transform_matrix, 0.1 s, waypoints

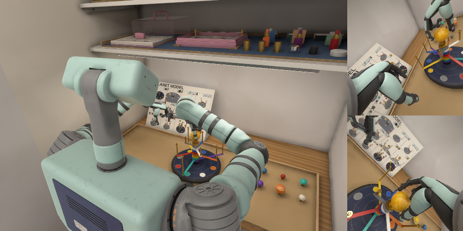R 505 40 196, 0 0 -100, 100 0 0, 25, tips -5 12 104, 31 62 105, 5 37 60. L 531 236 196, -9 -15 -98, -87 50 0, 32, tips 13 -9 105, 13 -69 105, 5 -36 63. Base. Camera -220 -345 737, 72 50 -48, 54 -84 -6
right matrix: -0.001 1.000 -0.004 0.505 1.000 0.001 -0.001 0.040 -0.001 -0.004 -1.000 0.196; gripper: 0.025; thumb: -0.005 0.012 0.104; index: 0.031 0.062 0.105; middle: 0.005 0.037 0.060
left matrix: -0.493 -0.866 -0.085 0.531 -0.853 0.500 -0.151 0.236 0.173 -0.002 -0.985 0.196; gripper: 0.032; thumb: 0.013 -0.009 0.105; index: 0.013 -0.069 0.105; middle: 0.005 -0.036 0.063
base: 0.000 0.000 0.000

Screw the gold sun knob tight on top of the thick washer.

right matrix: -0.001 1.000 -0.017 0.505 1.000 0.001 0.000 0.040 0.000 -0.017 -1.000 0.196; gripper: 0.010; thumb: -0.001 0.024 0.105; index: 0.027 0.051 0.104; middle: 0.005 0.037 0.059
left matrix: -0.481 -0.873 -0.081 0.531 -0.861 0.488 -0.146 0.236 0.167 0.000 -0.986 0.195; gripper: 0.033; thumb: 0.013 -0.008 0.104; index: 0.013 -0.070 0.105
base: 0.000 0.001 -0.001
